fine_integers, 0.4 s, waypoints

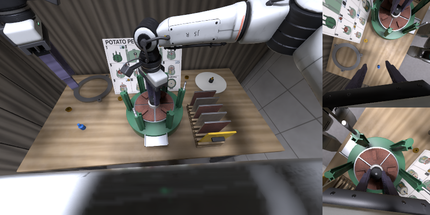R 447 14 145, 0 0 -100, 86 52 0, 40. L 450 293 277, 0 0 -100, -86 -51 0, 70. Base. Head -3 56. Camera 141 -4 528, 56 -3 -83, -5 -100 0
44738,1398,14496,15455,27340,26,4002,45048,29295,27673,-27291,15514,9,6989,0,0,0,-518,9771

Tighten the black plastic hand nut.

44639,1355,14450,18893,25084,23,48,45061,29271,27698,-27292,15513,7,6989,-11,-2,1,-501,9764
